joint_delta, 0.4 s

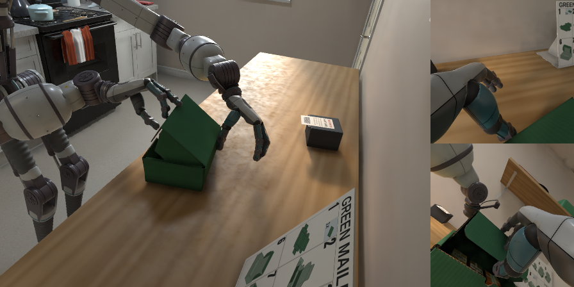R joints 29 32 -49 122 -48 -58 64, 656 -60 1000, 81 -7 -58, 58 13 80, 59, tips 16 13 153, 31 115 157, 5 69 154. L joints 72 26 -67 71 54 -42 53, 886 -3 910, 0 -50 -86, -100 1 0, 100, tips 22 2 153, 30 -118 155, 6 -118 155. Torso joints 538. Base. Camera 1087 -781 1416, -29 80 -52, 92 38 7

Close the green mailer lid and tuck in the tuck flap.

R514505498512596466438498t500500500i500496501m500501501 L500501500501498501502503t499503499i500500500m500499500 B500500500
